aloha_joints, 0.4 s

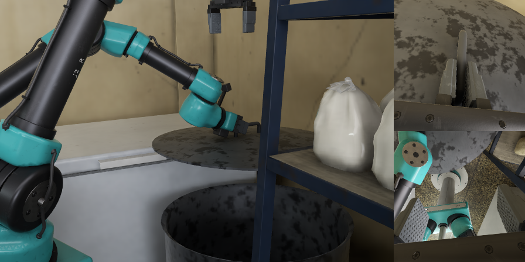R joints -17 22 75 -19 90 18, 599 -259 1272, 0 0 -100, 0 -100 0, 94. L joints -32 60 75 62 -30 113, 777 -160 972, 89 -19 -41, -21 -98 0, 12. Camera -303 -937 1261, 73 65 -22, 66 -75 -3
[-0.556, 1.045, 1.307, 1.082, -0.516, 1.981, 0.13, -0.299, 0.376, 1.309, -0.333, 1.564, 0.320, 1.00]

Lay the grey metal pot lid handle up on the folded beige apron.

[-0.475, 1.015, 1.272, 1.102, -0.500, 1.931, 0.00, -0.299, 0.376, 1.309, -0.334, 1.564, 0.320, 1.00]
